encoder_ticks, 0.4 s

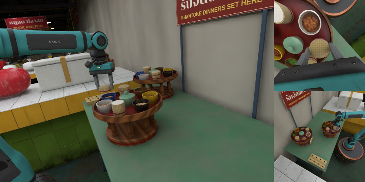R joints -16 -19 114 1 84 -34, 448 117 245, 0 1 -100, -77 64 1, 63. Base. Camera 233 -664 465, 42 85 -31, 87 -48 -13
1861,1836,3348,2057,3006,1660,63,0,0,2048

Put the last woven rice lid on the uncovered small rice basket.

2069,1815,3356,2047,3022,1454,53,0,0,2048
